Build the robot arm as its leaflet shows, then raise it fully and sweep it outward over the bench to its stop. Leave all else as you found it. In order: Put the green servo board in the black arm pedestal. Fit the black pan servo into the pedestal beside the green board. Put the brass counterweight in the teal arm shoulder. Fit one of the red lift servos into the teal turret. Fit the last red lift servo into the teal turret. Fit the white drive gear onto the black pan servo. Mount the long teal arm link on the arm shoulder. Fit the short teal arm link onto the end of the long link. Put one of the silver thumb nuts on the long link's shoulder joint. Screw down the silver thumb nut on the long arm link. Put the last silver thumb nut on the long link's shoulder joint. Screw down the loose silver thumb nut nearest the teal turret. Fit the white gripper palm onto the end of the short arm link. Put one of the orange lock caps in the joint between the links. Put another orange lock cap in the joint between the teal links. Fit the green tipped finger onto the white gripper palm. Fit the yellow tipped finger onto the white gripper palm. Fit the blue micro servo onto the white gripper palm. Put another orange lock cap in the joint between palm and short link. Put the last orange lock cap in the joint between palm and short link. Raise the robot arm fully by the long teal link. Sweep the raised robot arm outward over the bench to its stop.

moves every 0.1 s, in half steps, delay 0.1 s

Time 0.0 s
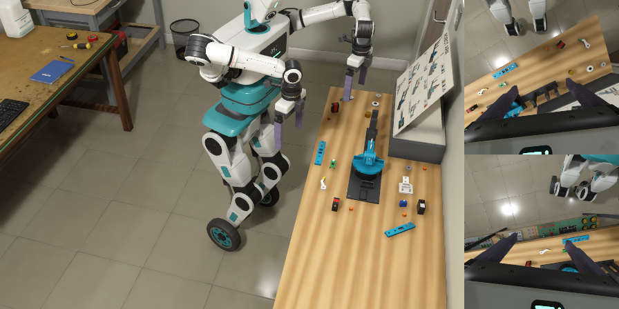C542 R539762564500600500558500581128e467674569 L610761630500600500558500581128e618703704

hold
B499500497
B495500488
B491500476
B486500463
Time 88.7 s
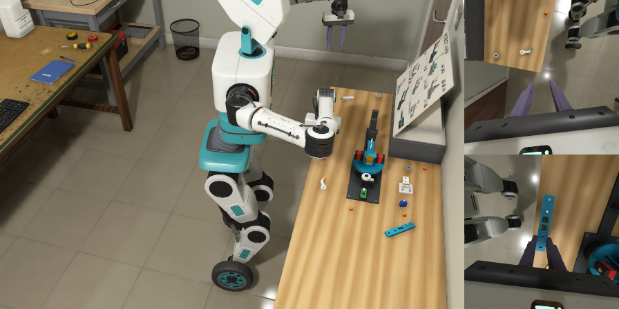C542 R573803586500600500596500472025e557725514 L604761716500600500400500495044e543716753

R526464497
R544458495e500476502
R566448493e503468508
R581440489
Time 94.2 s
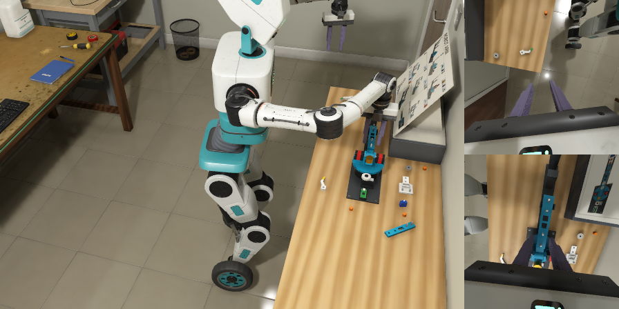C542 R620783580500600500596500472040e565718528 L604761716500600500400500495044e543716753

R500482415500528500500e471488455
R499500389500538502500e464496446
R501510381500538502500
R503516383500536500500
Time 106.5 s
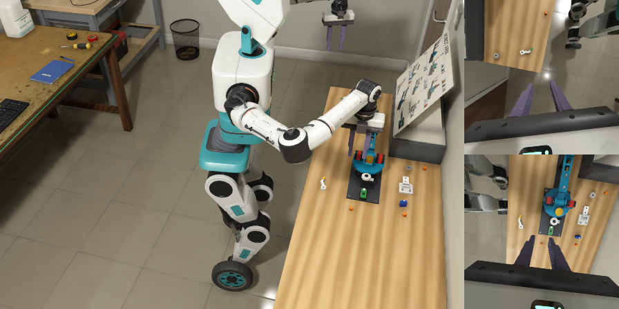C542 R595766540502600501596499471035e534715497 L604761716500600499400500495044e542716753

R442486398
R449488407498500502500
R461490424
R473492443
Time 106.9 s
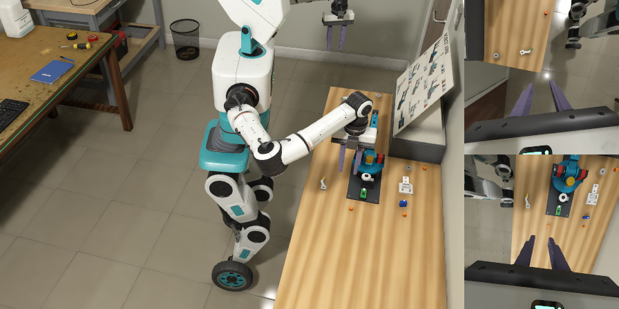C542 R583763518501600501596499471035e517719489 L604761716500600499400500495044e542716753

R481494460
R489498477
R495500491
hold
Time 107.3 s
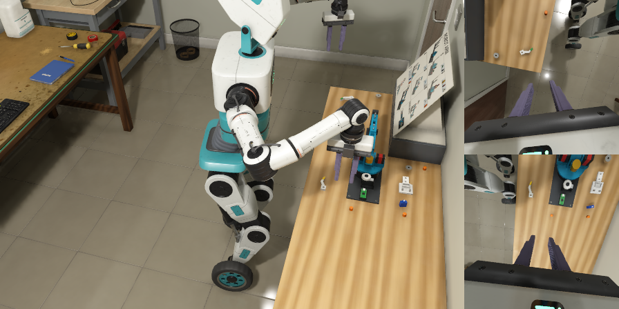C542 R579761509501600500596499471035e511721488 L604761716500600500400500495044e542716753

R500500500
hold
B496500501
B485500506
B469500514
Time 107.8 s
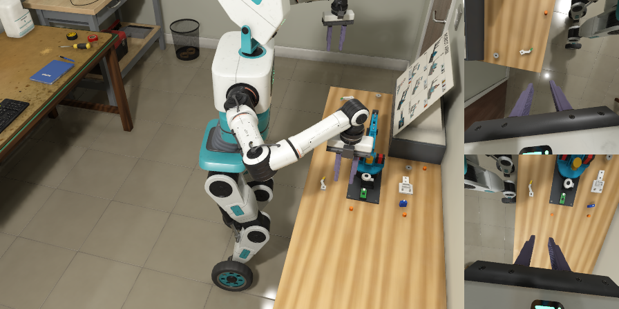C542 R578762509500600500596500471035e511721488 L604761716500600500400500495044e542716753

B455499520
B447499523
B446499523
R502500500 L500500500 B450499522
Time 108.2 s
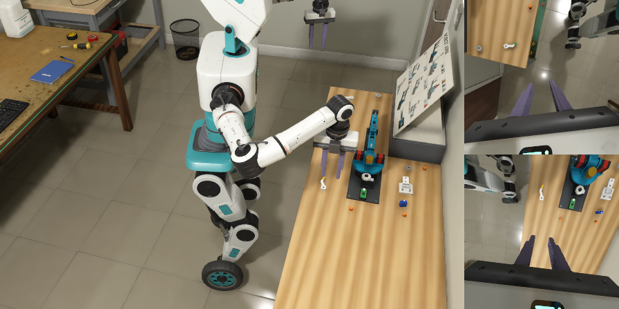C542 R567761515500600500597500476035e501721491 L581761724500600500401500489044e518716757

B460499518
B474499512
L506502497 B489500504
R504504498 B499500494
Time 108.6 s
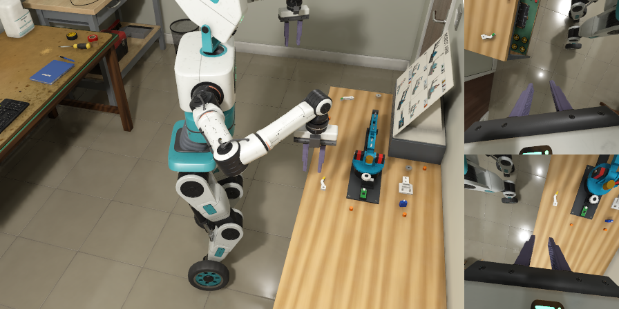C542 R554761521501600500598499481035e490721493 L557761731501600499401501484044e492716760

L504502500 B502500481
B501500468
L500498498 B500500456
R498500498 B500500446
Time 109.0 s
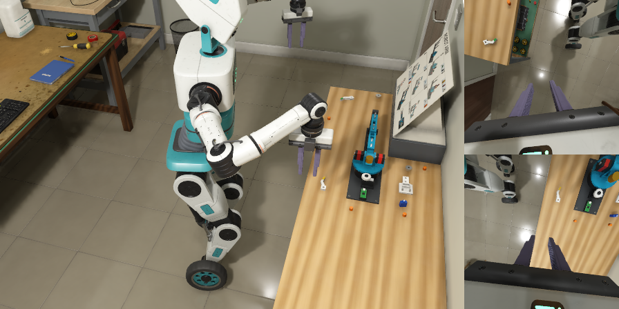C542 R549761516500600500597500476035e483721491 L563761725500600499401500489044e499716758

L502500498 B500500437
B499500431
R498500500 B499500427
B500500425
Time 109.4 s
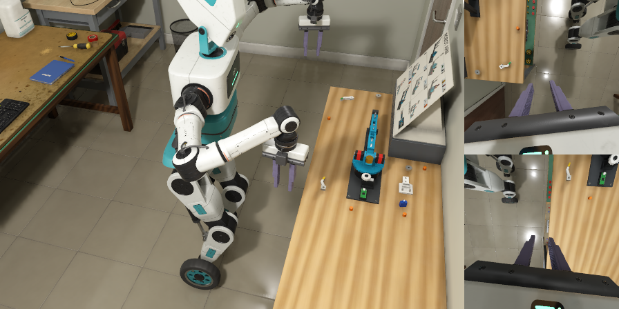C542 R527762500500600500591500459035e457721489 L579761703500600500400500507044e523716748

B500500426
B500500429
B500500434
B500500442
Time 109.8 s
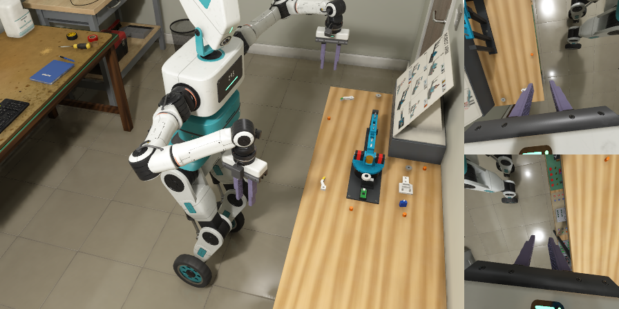C542 R496762488501600500580499439035e426721492 L593761674500600500404500530044e548716730

B500500451
B500500462
R502500500 L500500502 B500500475
B500500488
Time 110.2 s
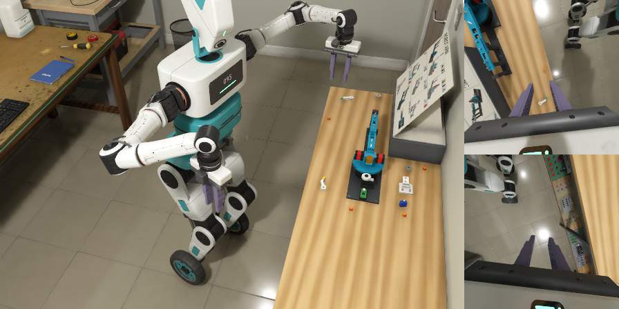C542 R474762483501600500569499428035e405721498 L598761652500600500410500544044e563716714

R504500502 L500500504 B505500497
B517500501
R502500498 B532500501
R504502496 B545500500
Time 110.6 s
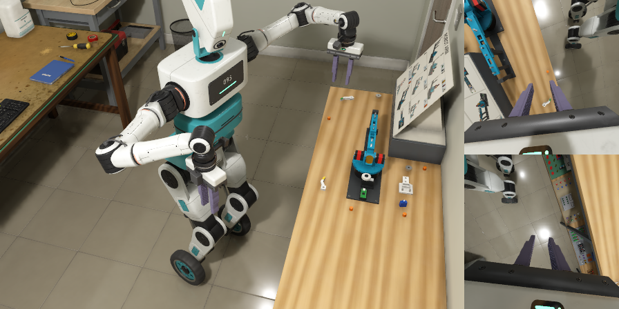C542 R474761482501600499568499427035e405721497 L601761648500600499411500546044e567716711

B554500500
B558500500
B556500500
B551500500
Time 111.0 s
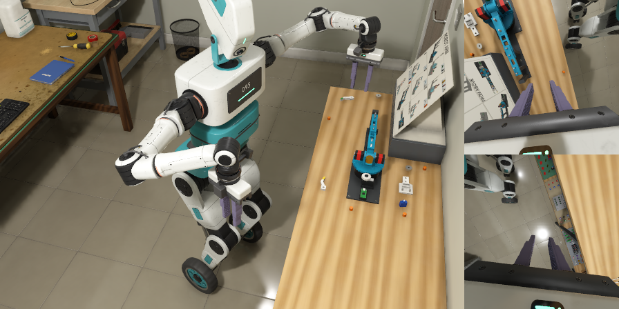C542 R492761468500600500568499427035e423721484 L619761634500600499411500546044e584716697

B542500500
B529500500
B513500501
L496498502
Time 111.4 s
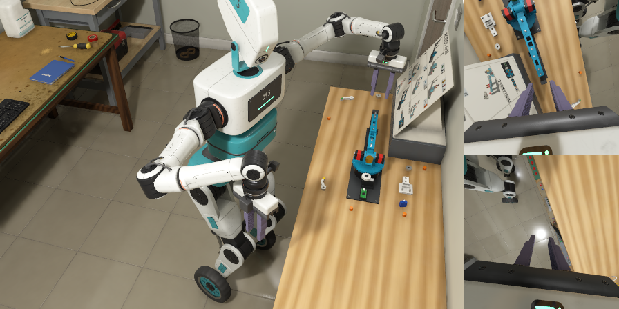C542 R507762456500600500568500427035e438721472 L634762623500600500411500546044e599716686

hold
hold
hold
hold
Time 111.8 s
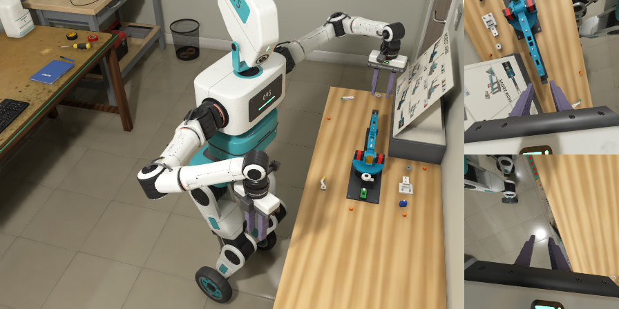C542 R507761456500600500568500427035e439721472 L634761623500600500411500546044e599716686

hold
L494500487500498500503
L491500471
L489498453502496500500
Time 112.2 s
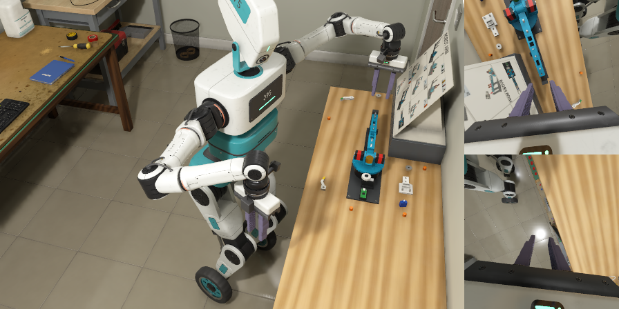C542 R507761456500600500568500427035e439721472 L634761622500600499411500545044e600716685

L489498437504494498500
L490500411504492498495
L495502390502490500500
L511506384502490500500e530466394
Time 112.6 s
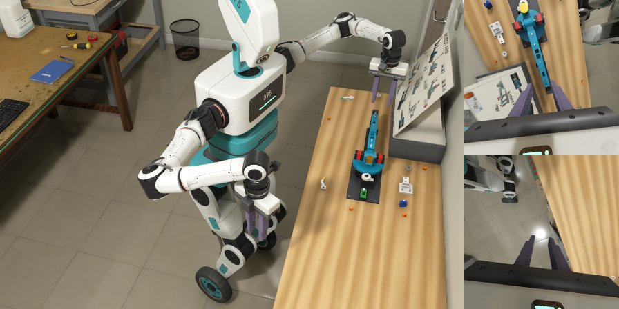C542 R507761456500600500568500427035e439721472 L632761608501600502409500541047e605711675

L528516390502492498505e524474391
L545530400502492496500
L558544413502492496500
L568560428502492498500
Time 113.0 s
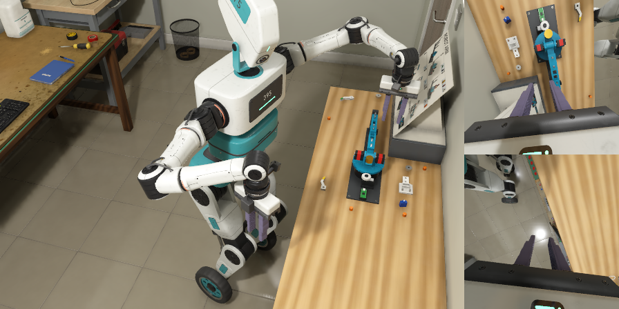C542 R507761456500600500568500427035e439721472 L637765584501600505406499535042e611706651

L570574440502492498500
L564590458
L554600476500498496500
L539596491
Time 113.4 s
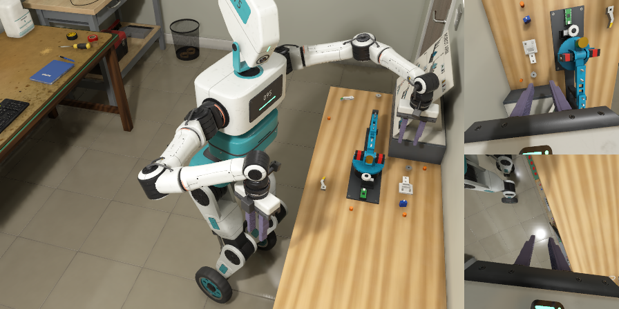C542 R507761456500600500568500427035e439721472 L651780570500600507404498530042e613714631

L524582499
L514562502
L508544503
L504528504
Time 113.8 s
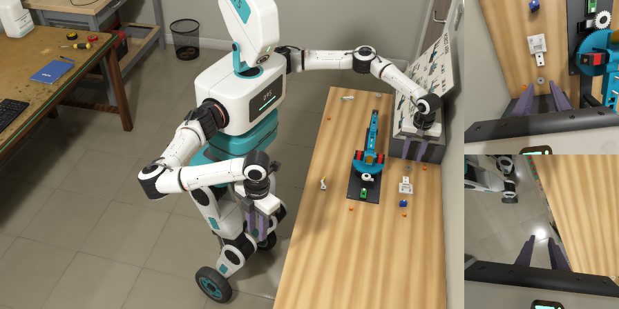C542 R508761456500600500568500427035e439721472 L657798569501600507404499529042e613723626

L502516502
L500506502
hold
hold
